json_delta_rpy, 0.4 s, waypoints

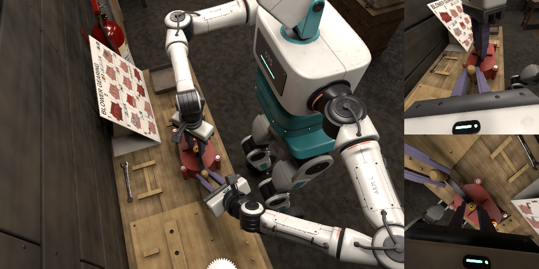R 406 65 947, 0 0 -100, 63 -78 0, 35. L 410 173 955, 30 -79 -53, -94 -35 0, 23. Base. Camera 459 559 1824, -8 -52 -85, -96 27 -7

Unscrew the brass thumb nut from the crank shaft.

{"right": {"position": {"x": -0.8, "y": 0.0, "z": 0.9}, "rotation": {"roll": 0.0, "pitch": -0.1, "yaw": -54.5}}, "left": {"position": {"x": -0.3, "y": 0.0, "z": 0.6}, "rotation": {"roll": -0.1, "pitch": 0.0, "yaw": 0.0}, "grip": 0.00}}
